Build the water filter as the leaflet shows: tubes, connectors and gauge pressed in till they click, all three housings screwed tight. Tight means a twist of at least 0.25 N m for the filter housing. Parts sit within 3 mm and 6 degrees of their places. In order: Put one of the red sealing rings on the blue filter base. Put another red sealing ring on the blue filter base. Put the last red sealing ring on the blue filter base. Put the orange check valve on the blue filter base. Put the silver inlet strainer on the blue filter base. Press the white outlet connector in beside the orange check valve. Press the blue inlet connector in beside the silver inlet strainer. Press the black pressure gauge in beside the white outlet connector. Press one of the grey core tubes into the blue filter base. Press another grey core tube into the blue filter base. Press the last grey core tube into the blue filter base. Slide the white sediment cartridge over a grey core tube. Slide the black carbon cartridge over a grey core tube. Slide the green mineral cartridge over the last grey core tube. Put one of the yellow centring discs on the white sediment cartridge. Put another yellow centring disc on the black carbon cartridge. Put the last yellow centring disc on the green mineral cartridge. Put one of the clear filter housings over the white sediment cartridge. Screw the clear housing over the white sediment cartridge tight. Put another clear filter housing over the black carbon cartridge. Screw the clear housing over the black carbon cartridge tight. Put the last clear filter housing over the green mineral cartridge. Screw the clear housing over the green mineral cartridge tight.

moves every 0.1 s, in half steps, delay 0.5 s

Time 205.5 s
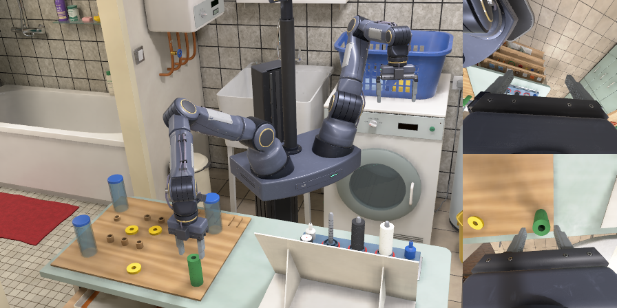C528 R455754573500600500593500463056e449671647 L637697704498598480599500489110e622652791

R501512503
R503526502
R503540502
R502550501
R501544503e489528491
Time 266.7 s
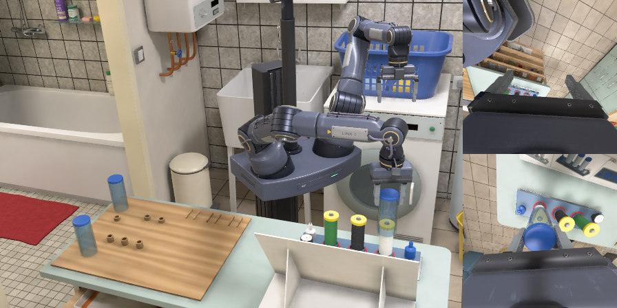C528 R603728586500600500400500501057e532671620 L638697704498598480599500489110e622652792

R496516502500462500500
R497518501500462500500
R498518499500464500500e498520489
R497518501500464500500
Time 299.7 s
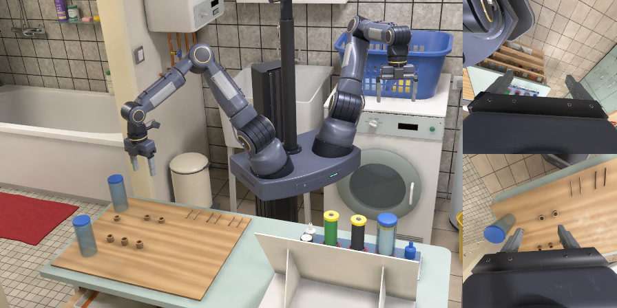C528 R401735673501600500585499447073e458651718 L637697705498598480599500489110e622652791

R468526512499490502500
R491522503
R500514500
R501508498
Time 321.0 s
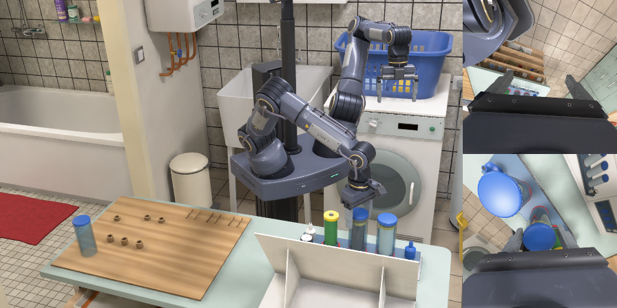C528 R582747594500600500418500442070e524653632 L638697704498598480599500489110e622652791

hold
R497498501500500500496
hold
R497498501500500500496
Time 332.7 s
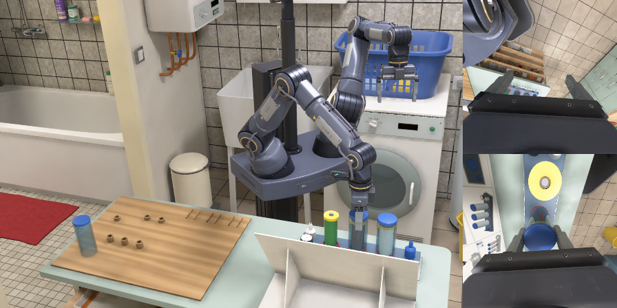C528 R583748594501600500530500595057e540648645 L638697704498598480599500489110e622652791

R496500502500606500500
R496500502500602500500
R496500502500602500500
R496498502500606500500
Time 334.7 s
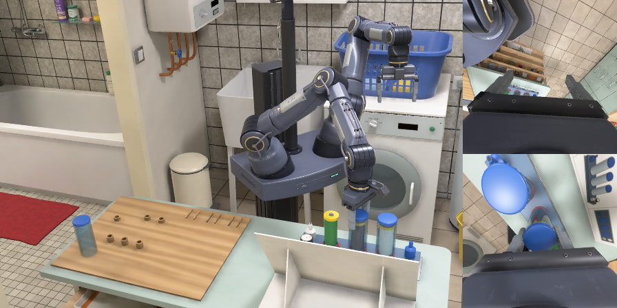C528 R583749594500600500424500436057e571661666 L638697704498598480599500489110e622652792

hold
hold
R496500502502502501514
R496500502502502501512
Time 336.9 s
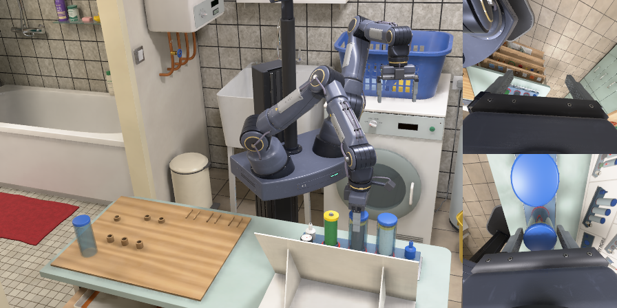C528 R583749594500600500466500406069e568657664 L638697704498598480599500489110e622652791

hold
R497498501500500500496
hold
R497498501500500500496
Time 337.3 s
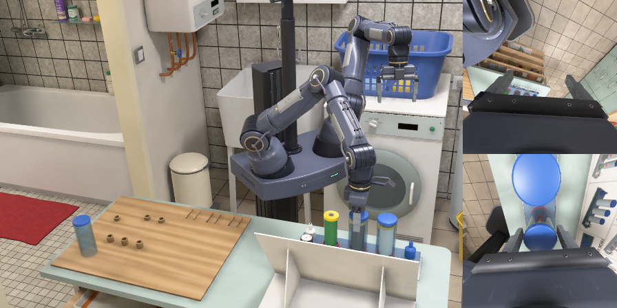C528 R583749594500600500466500406069e568657664 L638697704498598480599500489110e622652791

hold
R498498503501500498496
hold
R496498502500500500496
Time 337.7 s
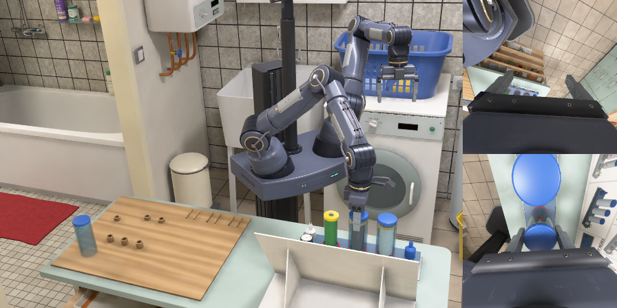C528 R583749594500600500466500406061e568657664 L638697704498598480599500489110e622652791

hold
hold
R497498501500518500500
R497498501500534500500
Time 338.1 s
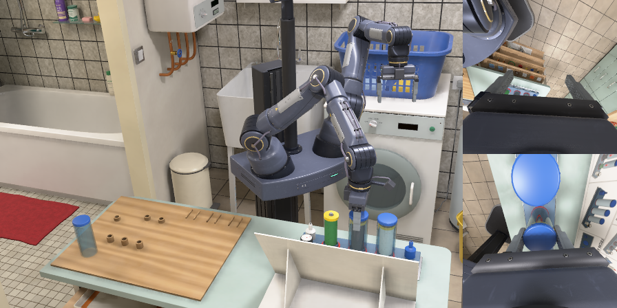C528 R583749594500600500466500406058e567657664 L638697704498598480599500489110e622652791

R499498502500542500500
R499498502500540500505
R497500501500528500500
R496500502
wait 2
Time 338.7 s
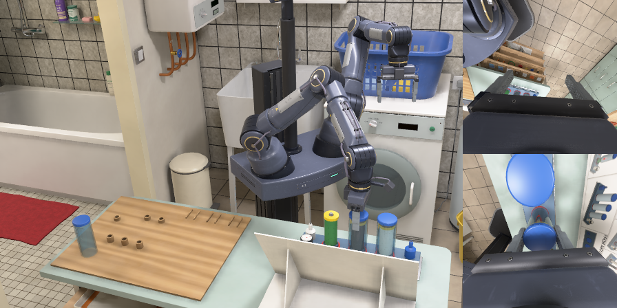C528 R583749594500600500453500412057e569658664 L638697704498598480599500489110e622652792

hold
hold
R496500502500504500514
R496500502500504500513
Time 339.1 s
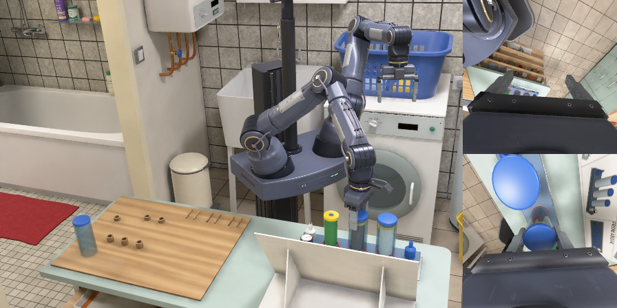C528 R583749594500600500441500419057e570659665 L638697704498598480599500489110e622652791

hold
hold
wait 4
R498482499
R498464499
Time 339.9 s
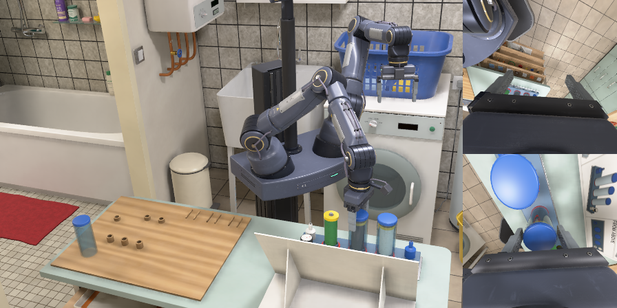C528 R582749594500600500440500420070e570659665 L638697704498598480599500489110e622652792

R497444501
R490432501500498500504
R469440503501490498500
R442458504500482500500
R416478504500476500500e461466505
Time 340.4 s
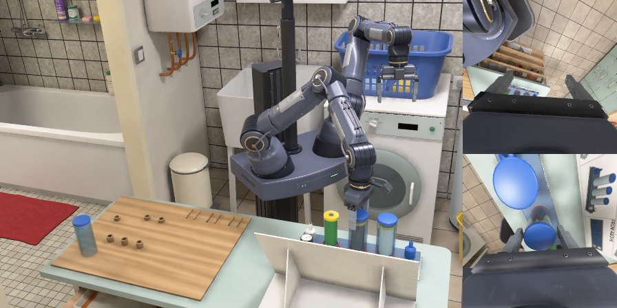C528 R583746594500600500439500420070e569659665 L638697704498598480599500489110e622652791

R398490504500472500500
R387496507500468500500
R385498507500466500500
R382498510500468500500
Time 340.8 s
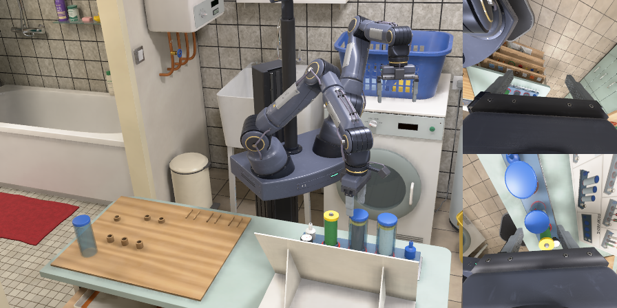C528 R578734594500600500444500417070e565653667 L638697704498598480599500489110e622652791

R382498510500468500500
R385498510500466500500
R389500508501466503500
R391498509501468503500
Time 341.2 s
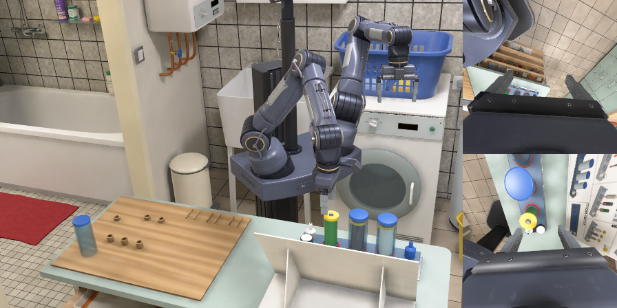C528 R553732595501600500467500406074e550642667 L638697704498598480599500489110e622652791

R391498512500468500500
R390500510500466500500
R391504509500468500500
R391504509500468500500
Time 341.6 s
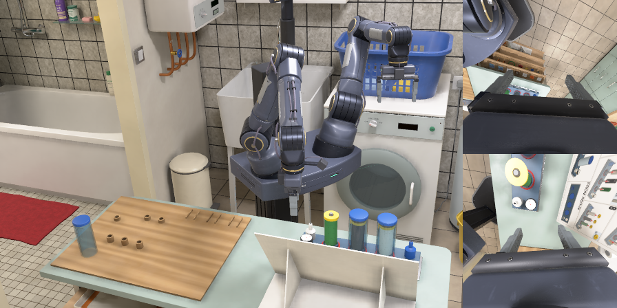C528 R531732597501600500488500401074e537637666 L638697704498598480599500489110e622652791

R391502509499468502500
R390498506499468502500
R391498504500468500500
R391500504502466501500
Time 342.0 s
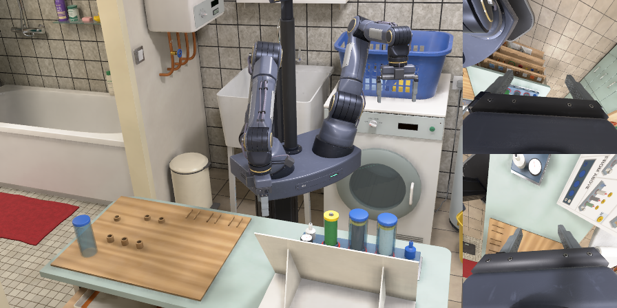C528 R504732599501600500516500401074e517633664 L637697704498598480599500489110e622652791

R390500506501466503500
R389500508499468502500
R389498508498468499500
R391500509500466500500
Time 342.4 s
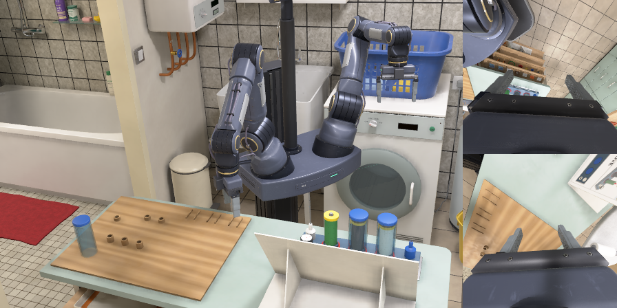C528 R483732600501600500537500407074e506633663 L637697704498598480599500489110e622652791

R392502510499466502500
R392500510499468502500
R391498509499468502500
R393498505500466500500
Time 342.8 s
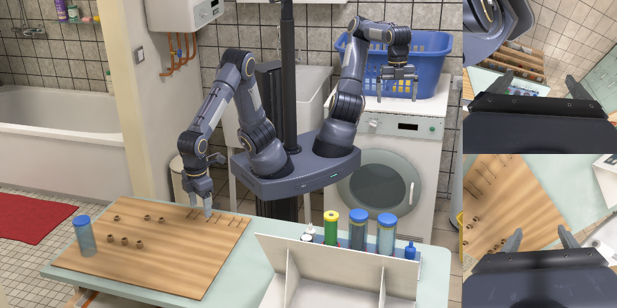C528 R456732601501600500562500422074e496636656 L637697704498598480599500489110e622652791

R391500504500466500500
R391500504499468502500
R391500509499468502500
R391500509499468502500
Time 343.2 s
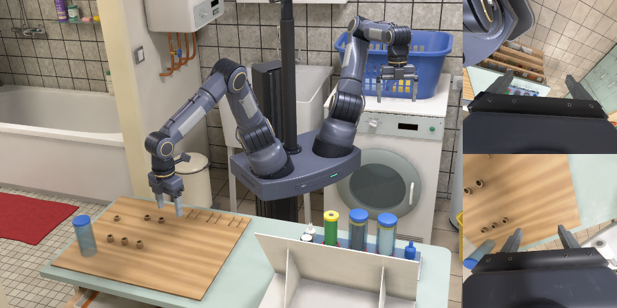C528 R435732602500600500578500437074e490641649 L637697704498598480599500489110e622652791

R391502509499468502500
R411512508500474500500
R433520506499480502500
R463524504499488502500
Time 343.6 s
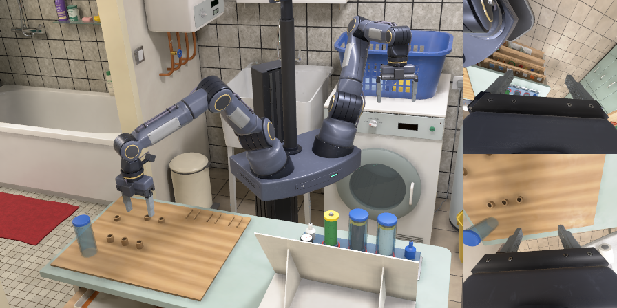C528 R411733603501600500591500459074e478652640 L637697704498598480599500489110e622652791

R489522502
R502514501
R502506501
hold
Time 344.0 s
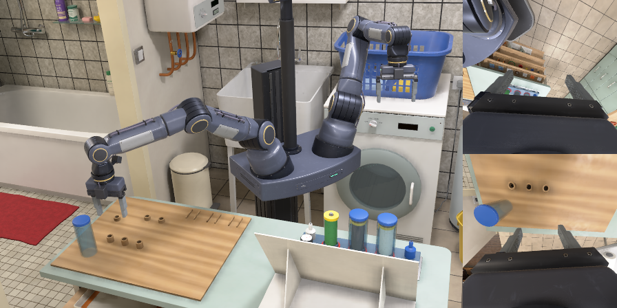C528 R389735604501600501598499480074e461667638 L637697704498598480599500489110e622652791

hold
hold
hold
hold
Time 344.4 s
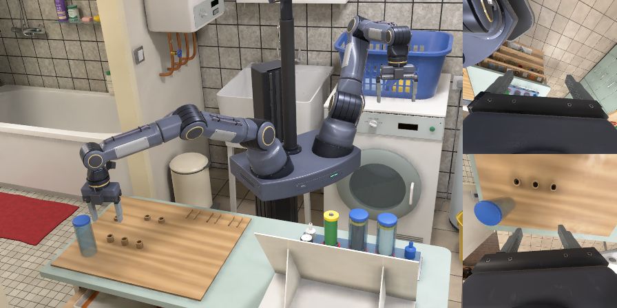C528 R386739605501600500599499483074e456673637 L637697704498598480599500489110e622652791

R505496503
hold
R504498501
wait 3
B494496500
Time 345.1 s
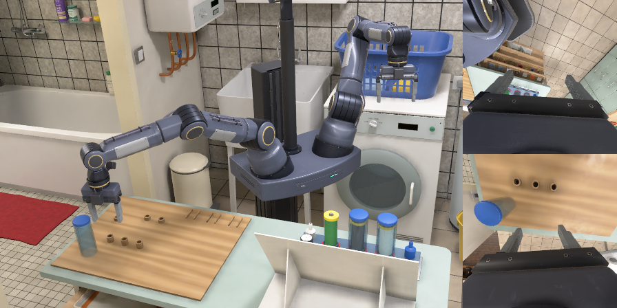C528 R386739605500600500599500483074e457672637 L637697704498598480599500489110e622652791

B483488500
B471479500
B462473500
B459471500
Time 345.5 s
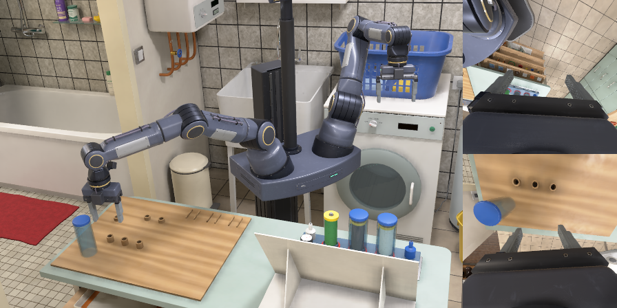C528 R387739605500600500599500483074e457672637 L637697704498598480599500489110e622652791

B461473500
B467477500
B480486500
B493495499
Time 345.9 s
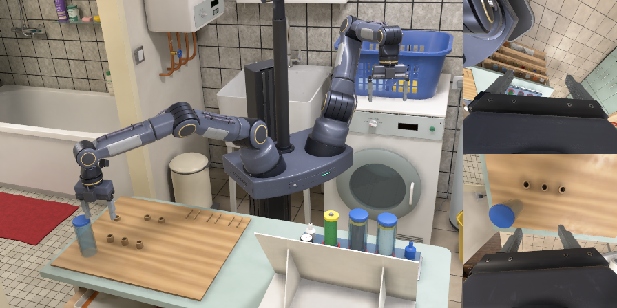C528 R377739610500600500599500483074e449672641 L627697709498598480599500489110e614652796

hold
hold
hold
hold
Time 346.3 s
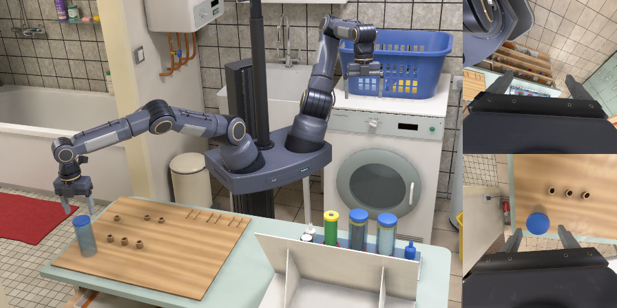C528 R358740619501600500599499483074e430672652 L608696719498598480599499489110e594652806

hold
hold
R503506499
R503514499
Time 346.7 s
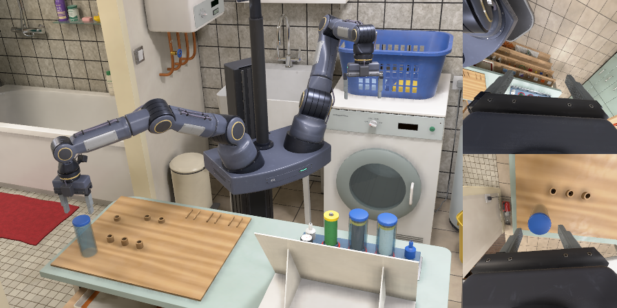C528 R359739619500600500599500483074e429672652 L610697718498598480599500489110e594652805

R503516499
R502512501499498502500
R502508501
R502502501
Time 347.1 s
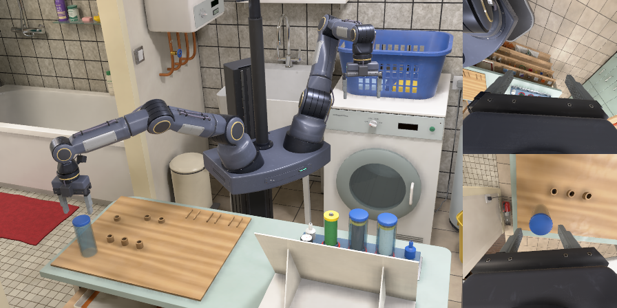C528 R359740619500600500599500483074e429672652 L609697718498598480599500489110e594652805

hold
hold
R502510501
R503522502500502500500
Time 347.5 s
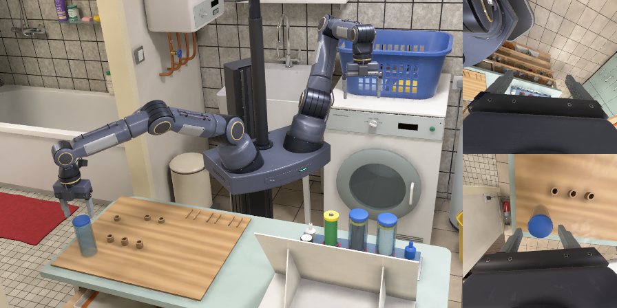C528 R359743619500600500599500484074e429673651 L609697718498598480599500489110e594652805

R503538502
R502548501
R502540501
R502522501
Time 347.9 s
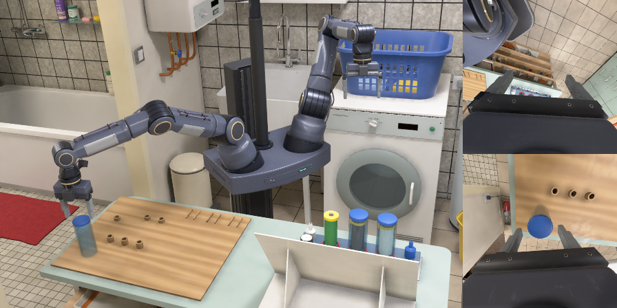C528 R359744619500600500599500484074e429673651 L609697718498598480599500489110e594652805

R502508504
R502502504
R502498501
hold
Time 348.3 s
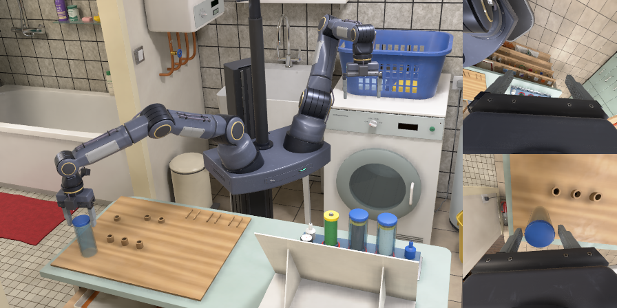C528 R359753619500600500599500483074e429676649 L609697718498598480599500489110e594652805

R502498501500500500474
hold
hold
hold
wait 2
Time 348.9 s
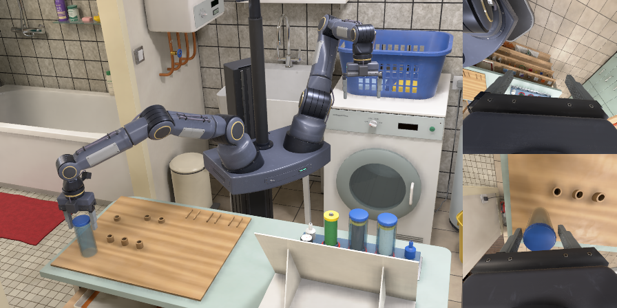C528 R359755619500600500599500483074e429676649 L609697718498598480599500489110e594652805

R502496501
R502482501
R509468501500498500500
R530456498500490500500
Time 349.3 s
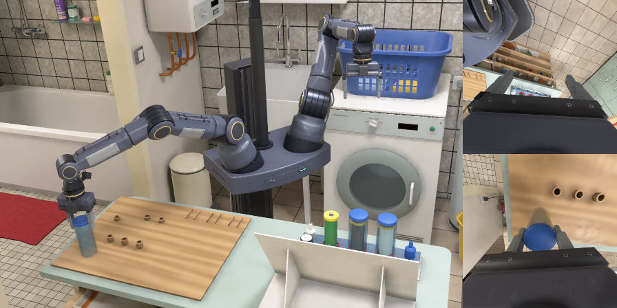C528 R359755619500600500599500483057e429676649 L609697718498598480599500489110e594652805

R554452495500482500500
R581456494500472500500
R601466493500466500500
R607474492500464500500
R607478492501464498500
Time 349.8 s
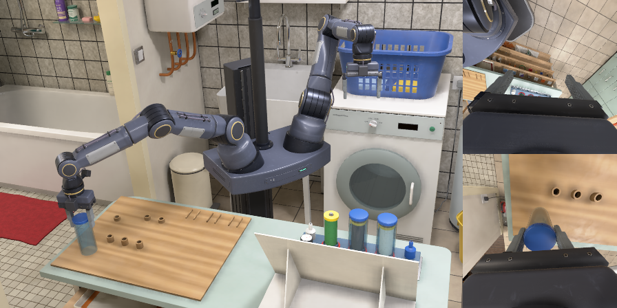C528 R361751619500600500599500484057e431672650 L609697718498598480599500489110e594652805

R608478493501464498500
R608476493500466500500e550448541
R614476492500464500500
R611476492501464498500
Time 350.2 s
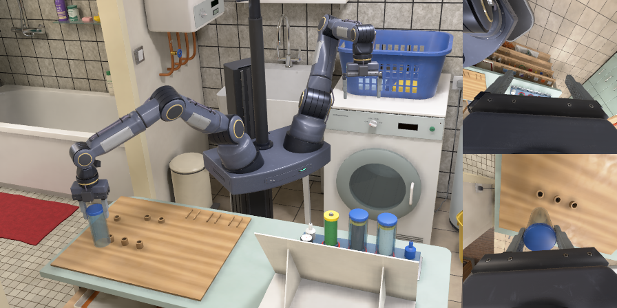C528 R376743617500600500600500503057e442659652 L609697718498598480599500489110e594652805

R609476491501464498500
R609478488500464500500
R609478488500464500500
R608478490501464498500
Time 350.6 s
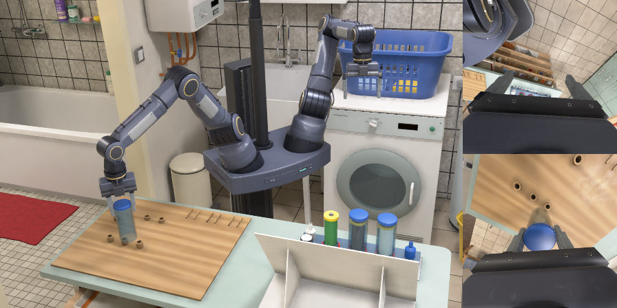C528 R400739615500600500595500530057e454646661 L609697718498598480599500489110e594652805

R605478493501464498500
R608478493498464499500
R608478493498464499500
R604480495501464498500
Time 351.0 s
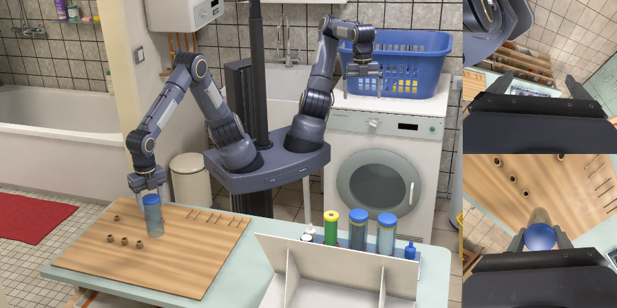C528 R424734613499600500584501555057e459638672 L609697718498598480599500489110e594652805

R604480492501464498500
R606480489500464500500
R609478491500464500500
R610476494500464500500
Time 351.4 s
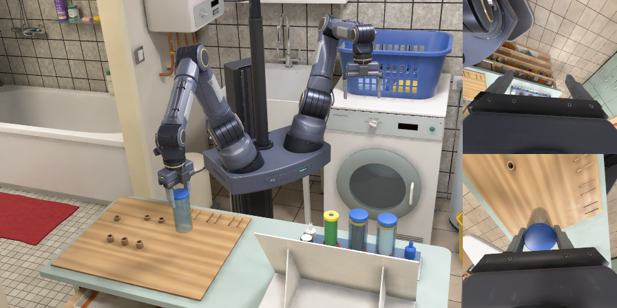C528 R448730611499600500565501576057e460635680 L609697718498598480599500489110e594652805

R606476496501464498500
R603478494499464497500
R603480490498464499500
R603478487500466500500
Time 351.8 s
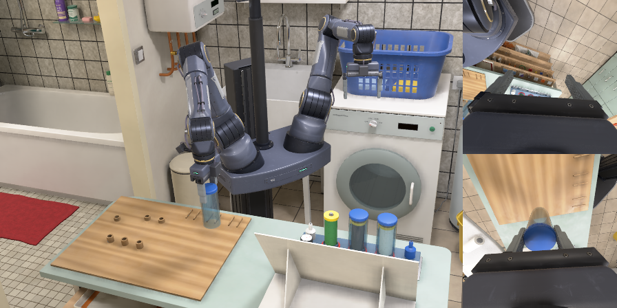C528 R474725609499600500539500592057e463634679 L609697718498598480599500489110e594652805

R609476488501464498500
R607476492501464498500
R608478493498464499500e559510472
R608478493498464499500
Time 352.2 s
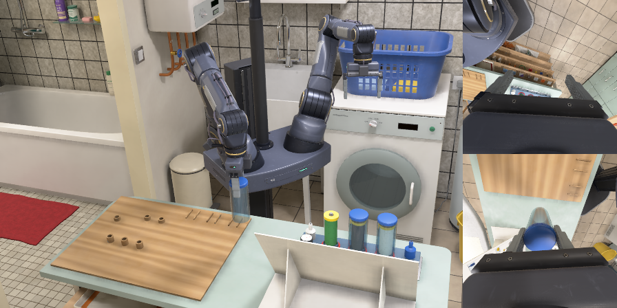C528 R495721608500600500515500599057e468634676 L610697718498598480599500489110e594652805

R607476492500464500500
R609476488500464500500
R606478489498466499500
R599482492498466499500
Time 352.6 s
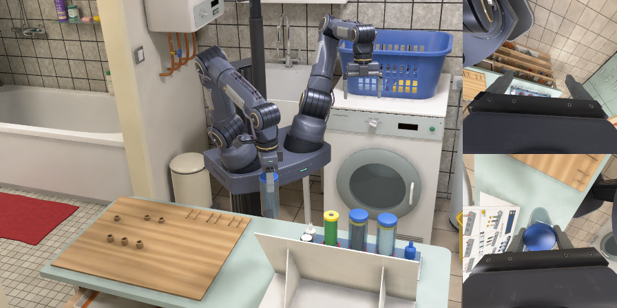C528 R519716605500600501488499599057e478636668 L610697718498598480599500489110e594652805

R581496494498472499500
R564510495501478498500
R535520494501486498500
R510522499
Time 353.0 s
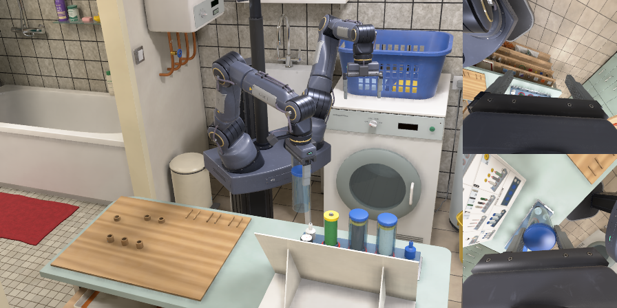C528 R546710602499600500458499591057e497643659 L610697718498598480599500489110e594652806

R499514502498500499500
R496506502
hold
hold
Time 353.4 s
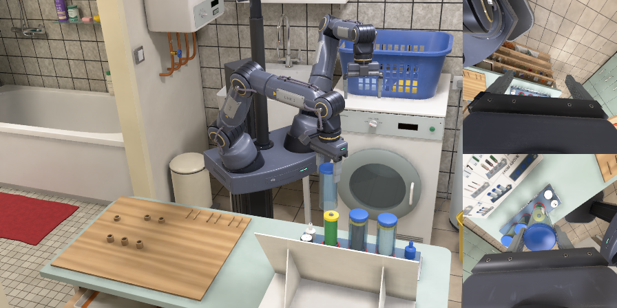C528 R563711601500600501441499581057e507649655 L610697718498598480599500489110e594652806

R497498501
hold
hold
hold
